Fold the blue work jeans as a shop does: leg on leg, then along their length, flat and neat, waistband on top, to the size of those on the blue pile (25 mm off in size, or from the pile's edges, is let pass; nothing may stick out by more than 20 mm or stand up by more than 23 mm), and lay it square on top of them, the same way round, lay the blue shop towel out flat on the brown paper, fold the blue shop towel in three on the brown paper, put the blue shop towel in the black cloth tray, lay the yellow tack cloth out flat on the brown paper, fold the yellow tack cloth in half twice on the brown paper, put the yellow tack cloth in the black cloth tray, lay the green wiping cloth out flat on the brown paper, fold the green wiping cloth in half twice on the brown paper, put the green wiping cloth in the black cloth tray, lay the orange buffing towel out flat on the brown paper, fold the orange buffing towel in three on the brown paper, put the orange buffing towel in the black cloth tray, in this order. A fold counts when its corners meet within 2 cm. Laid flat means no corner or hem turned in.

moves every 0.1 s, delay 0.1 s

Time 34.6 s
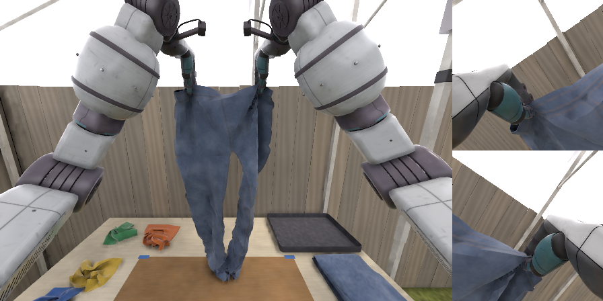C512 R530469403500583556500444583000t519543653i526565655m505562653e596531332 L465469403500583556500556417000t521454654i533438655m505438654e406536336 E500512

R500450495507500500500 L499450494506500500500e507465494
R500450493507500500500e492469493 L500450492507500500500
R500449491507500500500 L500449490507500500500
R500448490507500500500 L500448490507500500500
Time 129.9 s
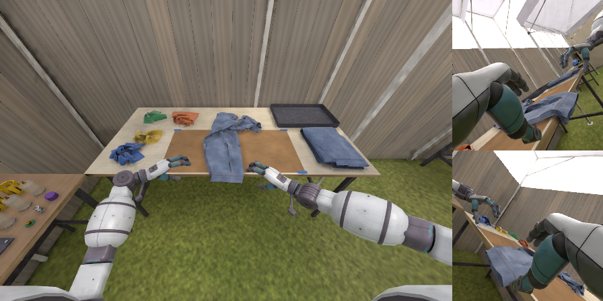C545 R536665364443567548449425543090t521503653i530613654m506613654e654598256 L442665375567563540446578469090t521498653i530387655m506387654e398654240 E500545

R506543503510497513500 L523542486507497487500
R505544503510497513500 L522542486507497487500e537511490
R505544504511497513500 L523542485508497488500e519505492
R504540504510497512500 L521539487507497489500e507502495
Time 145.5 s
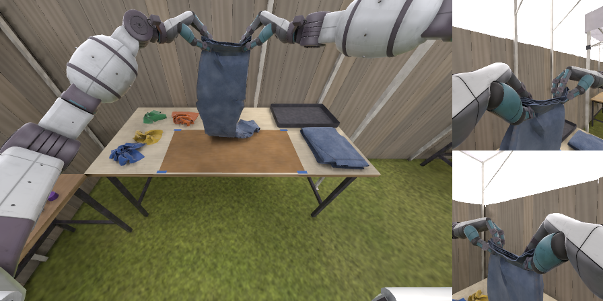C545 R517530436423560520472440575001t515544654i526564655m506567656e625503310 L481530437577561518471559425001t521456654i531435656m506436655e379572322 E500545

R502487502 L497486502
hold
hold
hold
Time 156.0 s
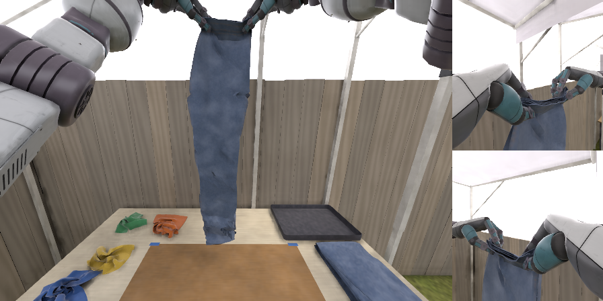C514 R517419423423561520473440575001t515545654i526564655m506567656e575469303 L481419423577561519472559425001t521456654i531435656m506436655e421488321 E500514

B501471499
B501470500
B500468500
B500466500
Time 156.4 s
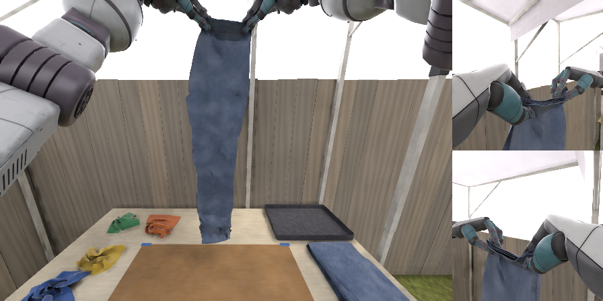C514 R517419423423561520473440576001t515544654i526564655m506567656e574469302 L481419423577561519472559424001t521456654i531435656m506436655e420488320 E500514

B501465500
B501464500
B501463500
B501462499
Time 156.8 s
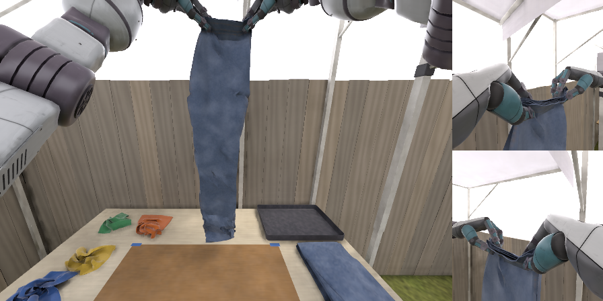C514 R517419423423561520473440575001t515545654i526564655m506567656e574469303 L481419423577561519472559425001t521456654i531435656m506436655e420488321 E500514

B501461499
B501461500
B501461500
B501461500
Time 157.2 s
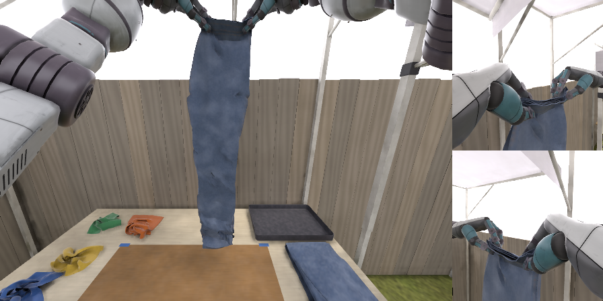C514 R517419423423561520473440576001t515544654i526564655m506567656e574469302 L481419423577561519472559424001t521456654i531435656m506436655e420488320 E500514

B501460500
B501460500
B501461499
B501462499
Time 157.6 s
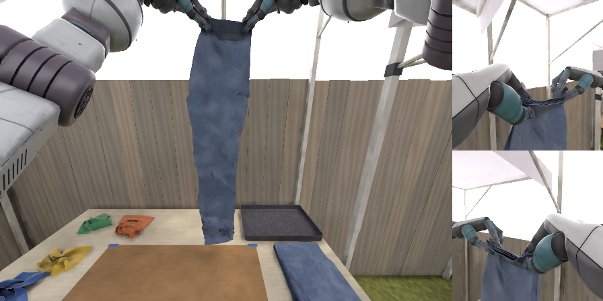C514 R517419423423561520473440575001t515544654i526564655m506567656e574469303 L481419423577561519472559425001t521456654i531435656m506436655e420488321 E500514

B501463500
B501463500
B501464500
B501466500
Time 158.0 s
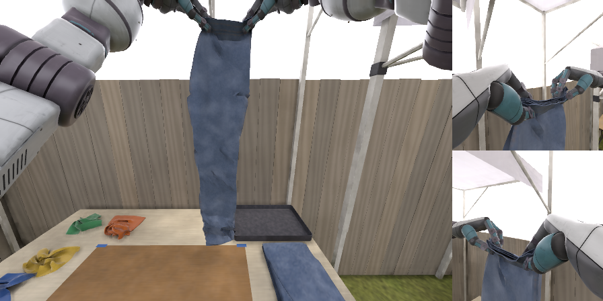C514 R517419423423561520473440575001t515545654i526564655m506567656e574469303 L481419423577561519472559424001t521456654i531435656m506436655e420488320 E500514

B500468500
B500469499
B501470500
B501472500
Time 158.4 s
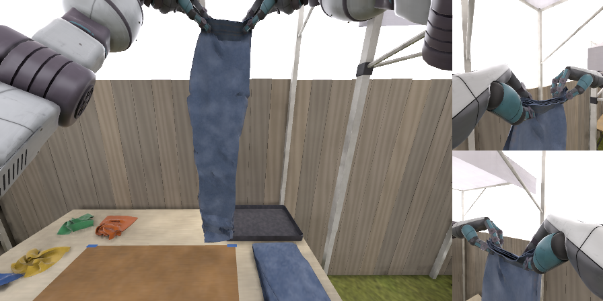C514 R517419423423561520473440575001t515544654i526564655m506567656e574469303 L482419423577561519472559424001t521456654i531435656m506436655e420488321 E500514

B501475500
B501477500
B500479500
B500481500
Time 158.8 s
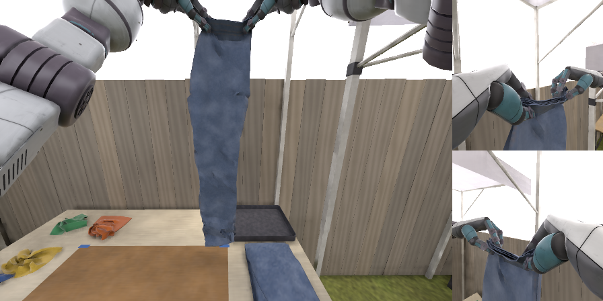C514 R517419423423561520473440575001t515545654i526564655m506567656e574469303 L482419423577561519472559424001t521456654i531435656m506436655e421488321 E500514

B500483499
B501486500
B501489500
B500491500
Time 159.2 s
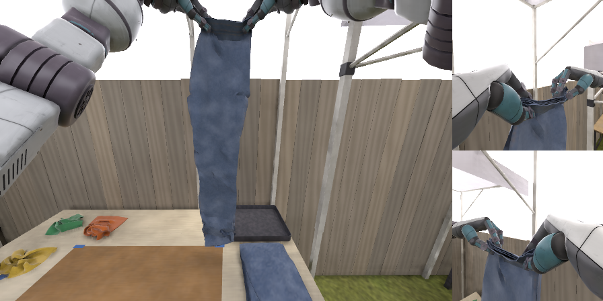C514 R517419423423561520473440575001t515545654i526564655m506567656e575469303 L482419423577561519472559425001t521456654i531435656m506436655e421488321 E500514

B500494500
B500497500
hold
B500499500
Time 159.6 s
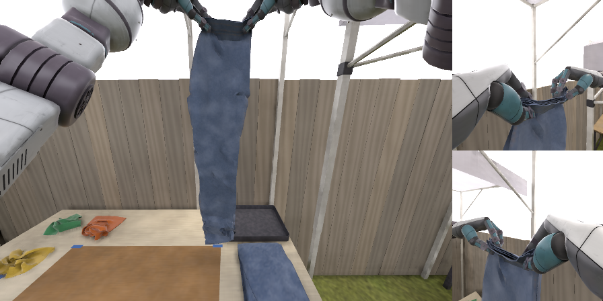C514 R517419423423561520473440575001t515545654i526564655m506567656e576469303 L482419423577561519472559424001t521456654i531435656m506436655e422488320 E500514

B500498500
B500497500
B500496500
B500495500
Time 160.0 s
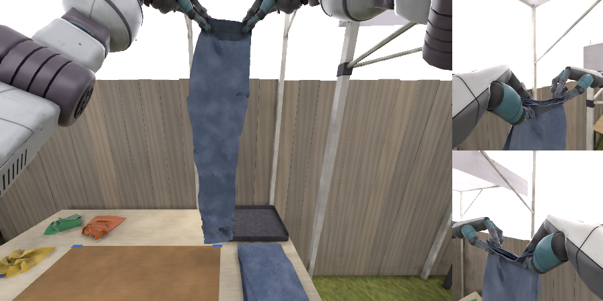C514 R517419423423561520473440575001t515544654i526564655m506567656e576469303 L481419423577561519472559425001t521456654i531435656m506436655e422488321 E500514

B500495500
B500494500
B500493500
B500493500
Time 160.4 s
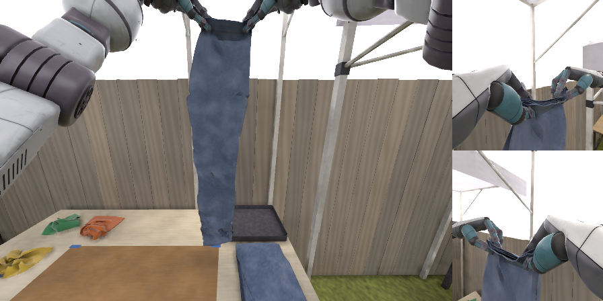C514 R517419423423561520473440575001t515545654i526564655m506567656e576469303 L481419423577561519472559425001t521456654i531435656m506436655e422488321 E500514

B500492500
B501491500
B501491500
B500491500
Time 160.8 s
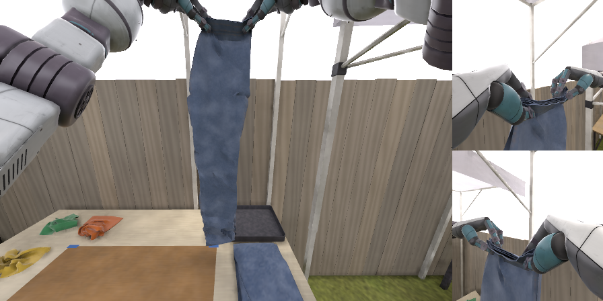C514 R517419423423561520473440575001t515545654i526564655m506567656e576469303 L481419423577561519472559425001t521456654i531435656m506436655e422488321 E500514

B500490500
B500489500
B500489500
B500490500
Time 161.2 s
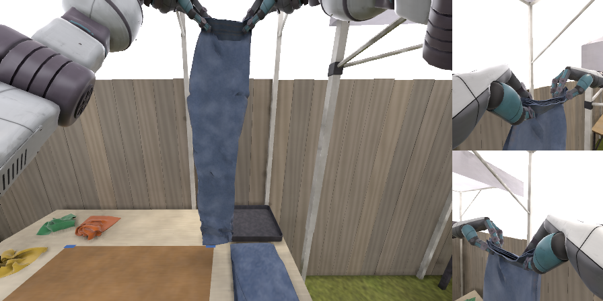C514 R517419423423561520473440575001t515544654i526564655m506567656e576469303 L481419423577561519472559425001t521456654i531435656m506436655e422488320 E500514

B500490499
B501489499
B501489500
B500490501
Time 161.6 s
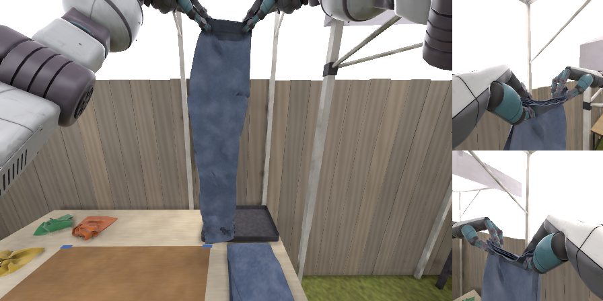C514 R517419423423561520473440575001t515545654i526564655m506567656e575469303 L481419423577561519472559425001t521456654i531435656m506436655e422488321 E500514

B500490500
B500490500
B500491500
B500492500
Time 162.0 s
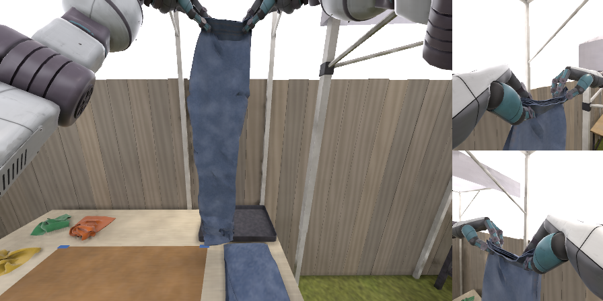C514 R517419423423561520473440575001t515545654i526564655m506567656e575469303 L481419423577561519472559425001t521456654i531435656m506436655e422488321 E500514

B500492500
B500492500
B501493500
B501494500
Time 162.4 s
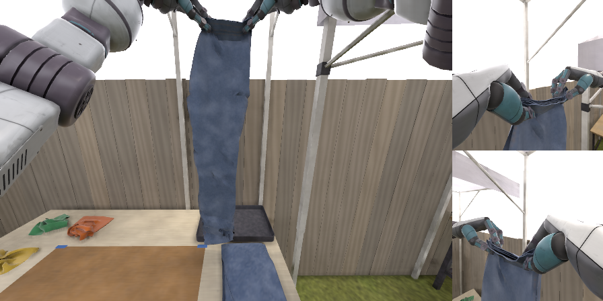C514 R517419423423561520473440575001t515545654i526564655m506567656e576469303 L481419423577561519472559424001t521456654i531435656m506436655e422488321 E500514

B500495500
B500495500
B500496500
B500497500
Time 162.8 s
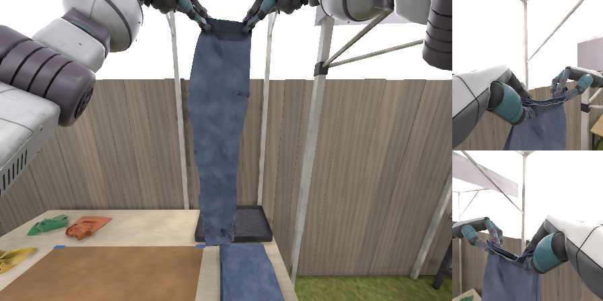C514 R517419423423561520473440575001t515545654i526564655m506567656e576469303 L481419423577561519472559424001t521456654i531435656m506436655e422488321 E500514

hold
hold
hold
hold
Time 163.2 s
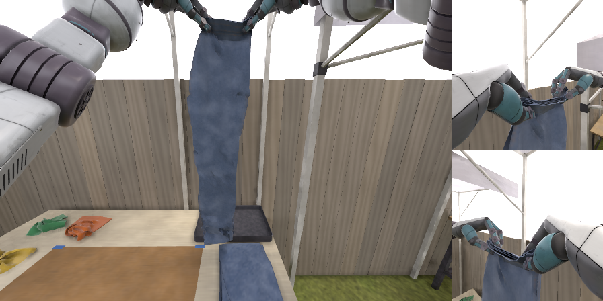C514 R517419423423561520473440575001t515545654i526564655m506567656e576469303 L482419423577561519472559425001t521456654i531435656m506436655e422488321 E500514

hold
hold
hold
hold
